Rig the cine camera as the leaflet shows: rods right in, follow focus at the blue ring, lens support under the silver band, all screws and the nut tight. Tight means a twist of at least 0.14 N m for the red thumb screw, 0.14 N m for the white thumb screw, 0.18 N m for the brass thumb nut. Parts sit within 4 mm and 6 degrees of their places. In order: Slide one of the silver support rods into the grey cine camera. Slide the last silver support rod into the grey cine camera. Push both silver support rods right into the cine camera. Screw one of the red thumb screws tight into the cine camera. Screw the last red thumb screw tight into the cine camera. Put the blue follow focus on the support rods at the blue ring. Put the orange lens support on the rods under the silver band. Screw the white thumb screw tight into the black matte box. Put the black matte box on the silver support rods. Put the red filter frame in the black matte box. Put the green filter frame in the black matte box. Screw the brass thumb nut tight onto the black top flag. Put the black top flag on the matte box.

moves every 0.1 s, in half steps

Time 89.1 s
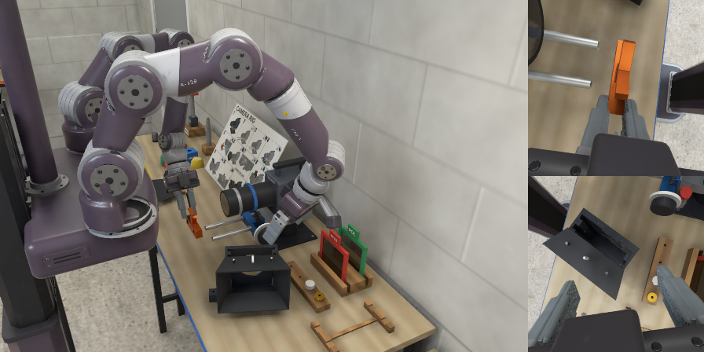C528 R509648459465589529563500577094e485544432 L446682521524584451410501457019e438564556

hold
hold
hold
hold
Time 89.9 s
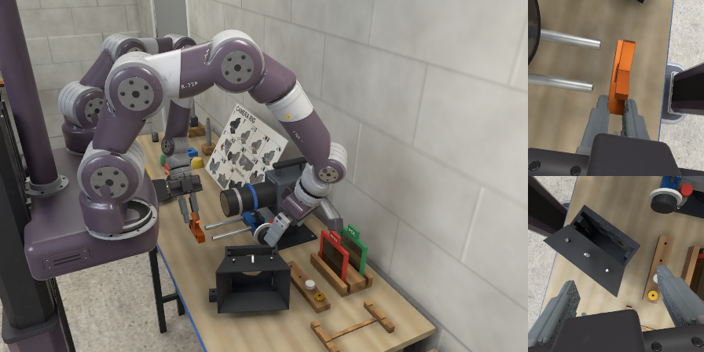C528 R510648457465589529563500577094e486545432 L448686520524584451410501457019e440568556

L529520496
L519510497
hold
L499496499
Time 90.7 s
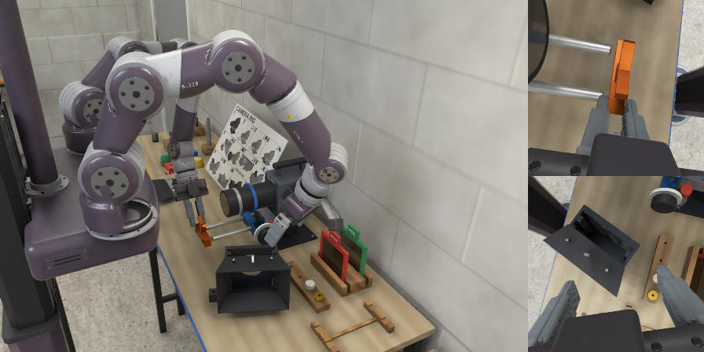C528 R510649457464589529563500577094e486545432 L452688519524584451410501457019e443570554

L503496497
L503496497497498500500
hold
hold
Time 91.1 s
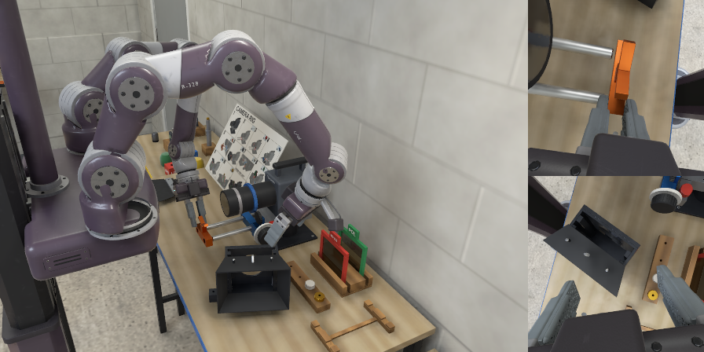C528 R510648457464589529563500577094e486545431 L453688519524583450410500456019e444570554

L499498499
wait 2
L499498499501502499500
hold
L500498500
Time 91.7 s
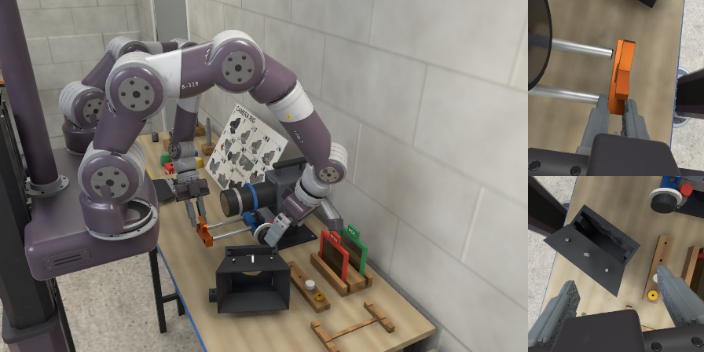C528 R510649457464589529563500577094e486545432 L453688519524584451410501457019e444570554

hold
L501498501
L503498500
L506498503
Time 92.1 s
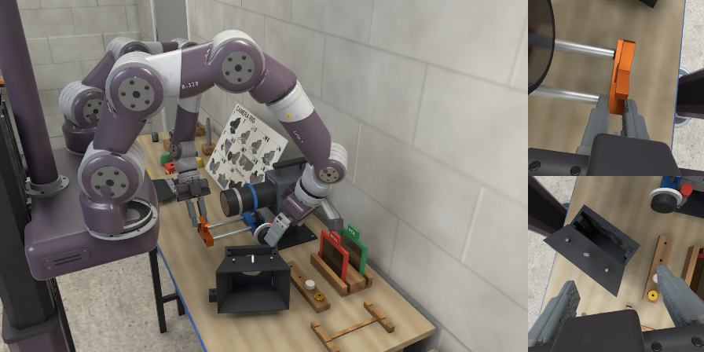C528 R510648457464589529563500577094e486545432 L454688519524584451410501457019e444570553

L507498505
L508498503
L506498503
hold
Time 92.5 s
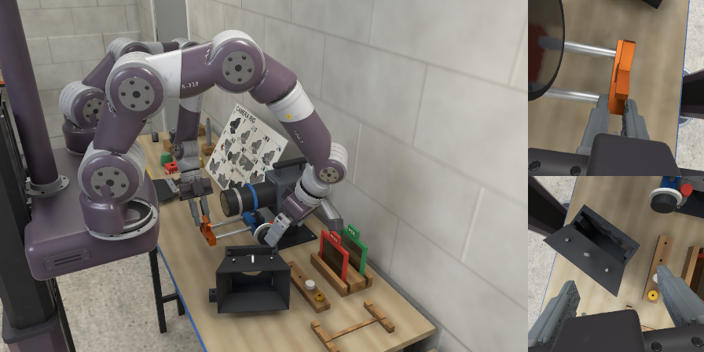C528 R510649457464589529563500577094e486545432 L455688520524584451410501457019e445570553

hold
L513498505
L526498511
L535498517
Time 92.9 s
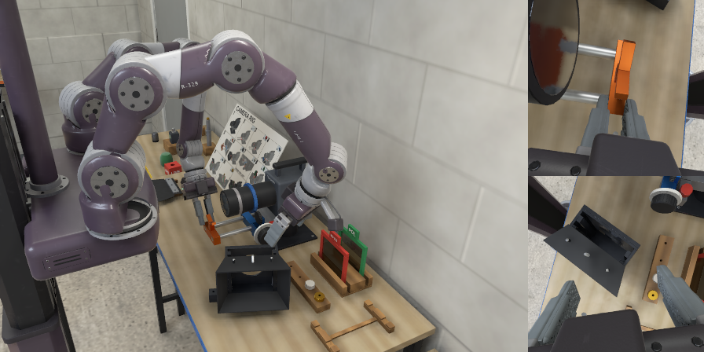C528 R510648457465589529563500577094e486545431 L458688521524584451410501457019e446570553

L540498520
L541498522
L541498522501498499500
L540498520
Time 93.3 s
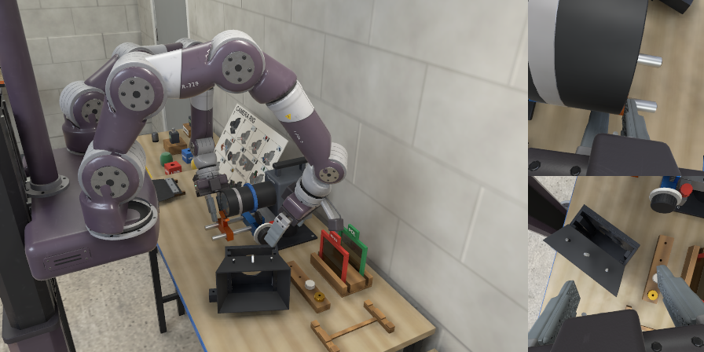C528 R510649457464589529563500577094e486545432 L468688526524584451410501457019e448570552

L539498519
L533498516
L524498511
L515498508
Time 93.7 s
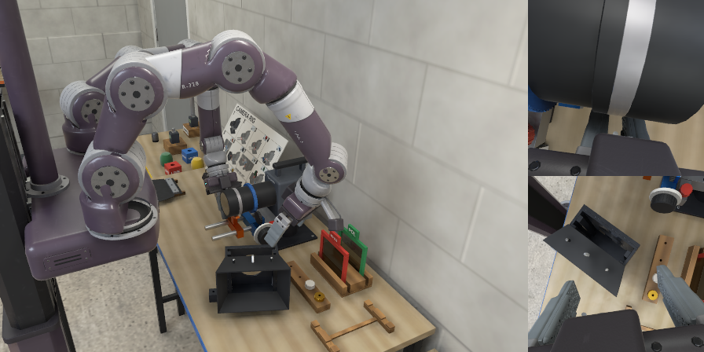C528 R510649457464589529563500577094e486545432 L474688529524584451410501457019e450570552

L510498505
L504498502
hold
hold
hold
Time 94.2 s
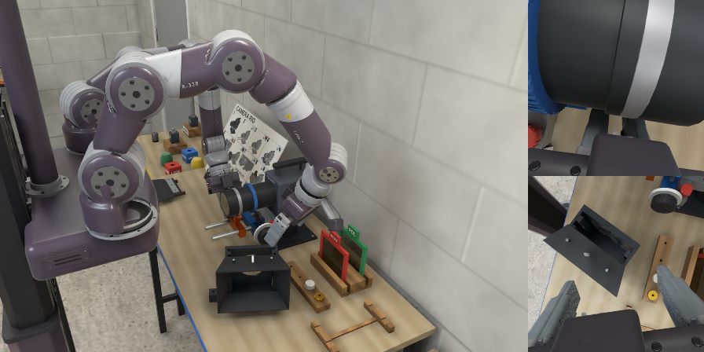C528 R510648457464589529563500577094e486545432 L476688530524584451410501457019e451570552

L497498500500500500515
L497498500500500500509
hold
hold
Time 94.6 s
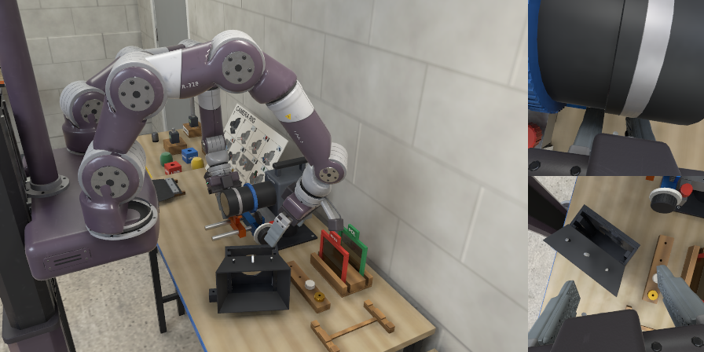C528 R510649457464589529563500577094e486545431 L476688530524584451410501457028e450570552

R496498490 L497492506
R493498474499502499500 L491478517501500499500
R488496448497504497500 L479460522510494499500
R484494423496506496500 L468440515521486500500
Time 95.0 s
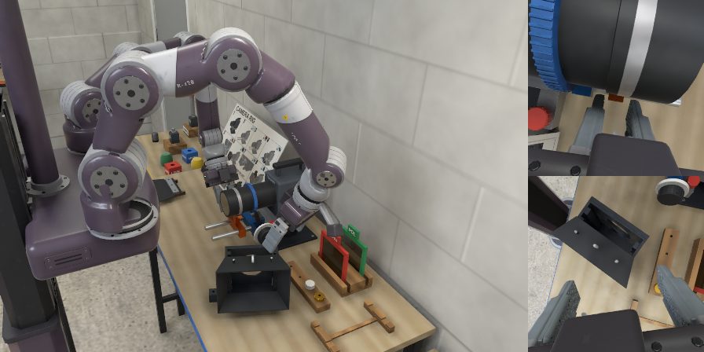C528 R508648449466590529565500576094e484543428 L473682534527586456411504454028e448565553

R480494410495508494460e486476458 L460422509533478500500
R480494410495508494460e489474456 L455410504544474501500
R482496421495506494460 L461410495547476501510
R487498444494504497500e492492483 L478414479541484498500e435414384
